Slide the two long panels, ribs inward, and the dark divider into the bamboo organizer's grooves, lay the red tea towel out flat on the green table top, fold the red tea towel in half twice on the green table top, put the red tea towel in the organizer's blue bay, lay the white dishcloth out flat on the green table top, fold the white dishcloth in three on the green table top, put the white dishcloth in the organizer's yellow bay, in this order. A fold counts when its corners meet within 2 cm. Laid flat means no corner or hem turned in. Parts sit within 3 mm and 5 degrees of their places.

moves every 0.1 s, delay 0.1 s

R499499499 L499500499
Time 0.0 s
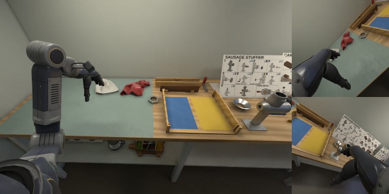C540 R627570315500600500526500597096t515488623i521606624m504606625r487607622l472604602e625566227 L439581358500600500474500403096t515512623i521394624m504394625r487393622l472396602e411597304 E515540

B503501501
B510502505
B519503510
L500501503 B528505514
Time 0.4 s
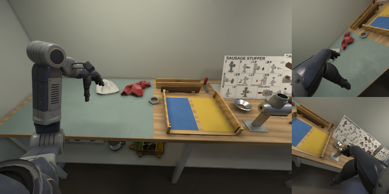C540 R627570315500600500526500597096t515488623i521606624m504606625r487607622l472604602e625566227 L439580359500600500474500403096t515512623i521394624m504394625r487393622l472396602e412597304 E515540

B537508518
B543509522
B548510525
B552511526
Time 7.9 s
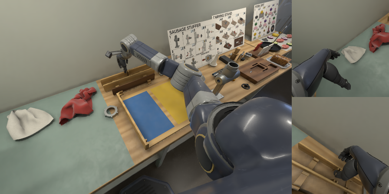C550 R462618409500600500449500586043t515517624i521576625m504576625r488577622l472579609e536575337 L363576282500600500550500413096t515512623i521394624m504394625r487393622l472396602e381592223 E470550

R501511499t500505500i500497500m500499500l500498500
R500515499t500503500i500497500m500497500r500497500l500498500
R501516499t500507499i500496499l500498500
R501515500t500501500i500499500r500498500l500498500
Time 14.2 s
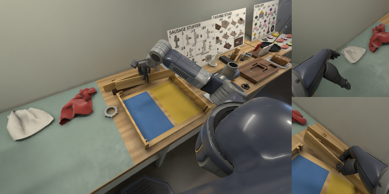C550 R494611379500600500450500587000t516541623i520556625m504555625r488553621l472553609e574584323 L363577282500600500550500413096t515512623i521394624m504394625r487393622l472396602e381592223 E470550

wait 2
R501499499501499500500
R501500499502498501500
R502501499504496502500
R502502498505495502500t499525488
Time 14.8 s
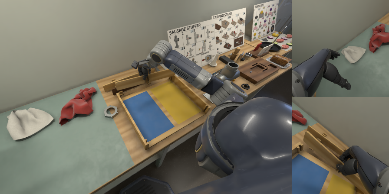C550 R495611379499600502448498585000t516541623i520556625m504555625r488553621l472553609e576586321 L363577282500600500550500413096t515512623i521394624m504394625r487393622l472396602e381592223 E470550

R502502498505495502500
R502502498505494503500
R502502499506494503500
R501501498506495502500
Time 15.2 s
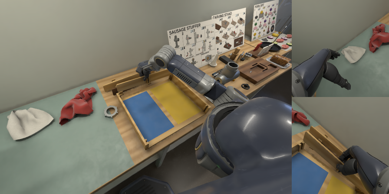C550 R495612379495599509441489580000t516541623i520556625m504555625r488553621l472553609e579590316 L363577282500600500550500413096t515512623i521394624m504394625r487393622l472396602e381592223 E470550

R501500498504496501500
R501500499502497501500
R501500499501499501500
hold
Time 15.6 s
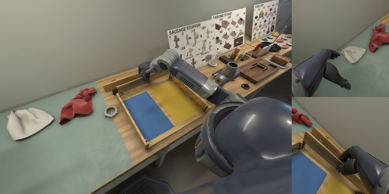C550 R495613379492599514437484576000t516541623i520556625m504555625r488553621l472553609e580591314 L363577282500600500550500413096t515512623i521394624m504394625r487393622l472396602e381592223 E470550

hold
R500500499t498525488i499481491
R500501499
R500503499
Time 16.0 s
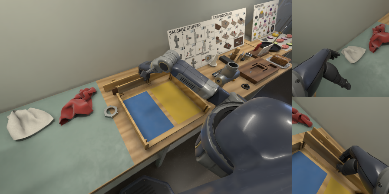C550 R495613379492599514437484576000t514541623i517556625m504555625r488553621l472553609e580592314 L363577282500600500550500413096t515512623i521394624m504394625r487393622l472396602e381592223 E470550

R500504499
R500504499
R500504499e501500500
R500506499
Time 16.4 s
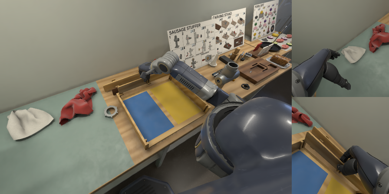C550 R495614379492599515437483576000t513541623i516556625m504555625r488553621l472553609e580592314 L363576282500600500550500413096t515512623i521394624m504394625r487393622l472396602e381593224 E470550

R500509499t501525488r500499500
R500510499
R501512499
R501513499i503480491m501493496r500497499
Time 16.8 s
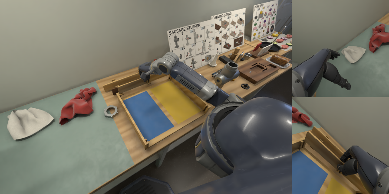C550 R495615380492598516438482576000t513541623i516556625m504555625r487553622l472553609e580593314 L362576282500600500550500413096t515512623i521394624m504394625r487393622l472396602e381593224 E470550

R501513499t506526487i504484493r501495498
R500511499498500500500
hold
hold
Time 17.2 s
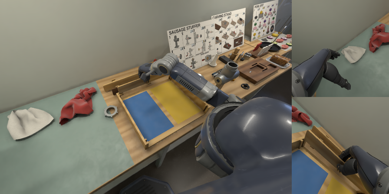C550 R495616380491598516438482576000t514542622i523558625m505555624r488553622l472553609e580593313 L362576282500600500550500413096t515512623i521394624m504394625r487393622l472396602e381592224 E470550

hold
R499507499
R499505499
R499502499
R499499498
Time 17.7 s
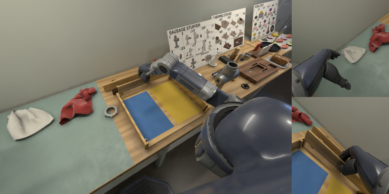C550 R495615380492599515438483576000t514541623i522558625m505555624r488553622l472553609e580593314 L362576282500600500550500413096t515512623i521394624m504394625r487393622l472396602e381592224 E470550

R499497498
R499495498
R499495498
hold
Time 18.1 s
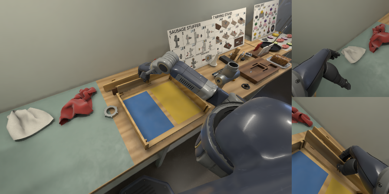C550 R495614379492599514438484576000t515541623i523558625m505555624r488553622l472553609e580592314 L363576282500600500550500413096t515512623i521394624m504394625r487393622l472396602e381592224 E470550

R501498499
hold
hold
R501499498
R502499497501499499500
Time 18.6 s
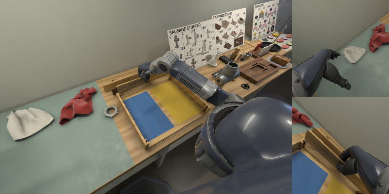C550 R495614379492599514438484576000t515541623i523558625m505555624r488553622l472553609e580592314 L363576282500600500550500413096t515512623i521394624m504394625r487393622l472396602e381592223 E470550

R502499497
R502499497
hold
hold
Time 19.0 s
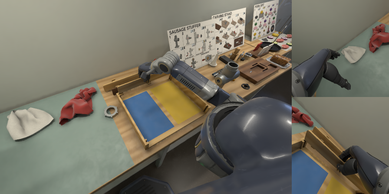C550 R495614378492599515437484576000t515541623i523558625m505555624r488553622l472553609e580592313 L363576282500600500550500413096t515512623i521394624m504394625r487393622l472396602e381592223 E470550

hold
R500500499
R500501499
R500503499
R500504499500500499500
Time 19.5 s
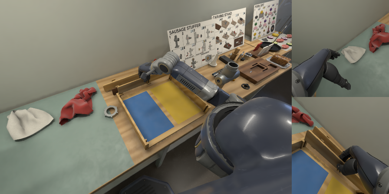C550 R495615378493599515437484576000t515541623i523558625m505555624r488553622l472553609e580593313 L363576282500600500550500413096t515512623i521394624m504394625r487393622l472396602e381592223 E470550

R501504499
R500504499
R500503499
R500502499
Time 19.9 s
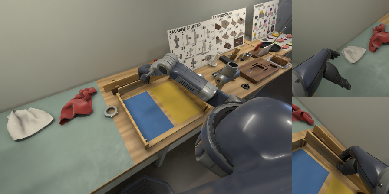C550 R495617378493599515437484576000t515541623i523558625m505555624r488553622l472553609e580593313 L363576282500600500550500413096t515512623i521394624m504394625r487393622l472396602e381592223 E470550

Rt503526487i498484493r500496498
hold
hold
R500500499
R500502499
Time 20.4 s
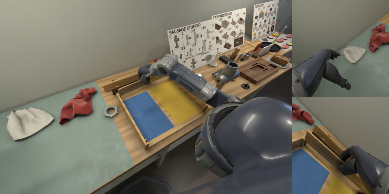C550 R495617378493599515437484576000t515542623i523558625m505555624r487553621l472553609e580594313 L363576282500600500550500413096t515512623i521394624m504394625r487393622l472396602e381592223 E470550

R500506498e501501498
R500509498
R501511499
R501511499500500501500
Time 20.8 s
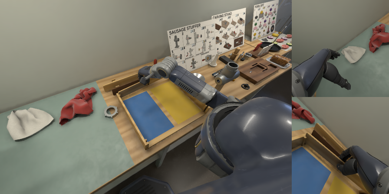C550 R495621378494599515437484576000t515542623i523558625m505555624r487553621l472553609e580595311 L363577282500600500550500413096t515512623i521394624m504394625r487393622l472396602e381593223 E470550

R501511499
R500510499
R500510499
R500512499
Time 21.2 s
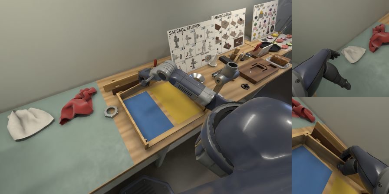C550 R495623379492598516437483576000t515542622i523558625m505556624r487553621l472553609e579597311 L362577282500600500550500413096t515512623i521394624m504394625r487393622l472396602e381593224 E470550

Rt502525488
Rt504525487i497482493m500493497
hold
hold
R501509499
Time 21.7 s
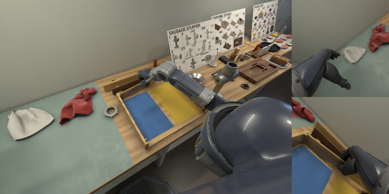C550 R495624379492598516437483575000t515543622i522559626m504556624r487553622l472554609e579597311 L362577282500600500550500413096t515512623i521394624m504394625r487393622l472396602e381593224 E470550

R500507500
R500504500
R500500499
R500497499499500501500
R500493499498500502500
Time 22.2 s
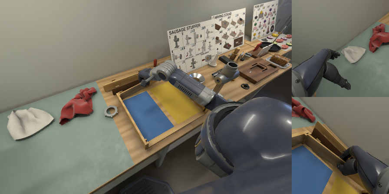C550 R495623379493599515437484576000t515542622i522558626m504556625r487553622l472554609e579597310 L362577282500600500550500413096t515512623i521394624m504394625r487393622l472396602e381592224 E470550

R501489499498500503500
R501488499498500504500e503494502
R501489500498500504500
R501491501498500504500
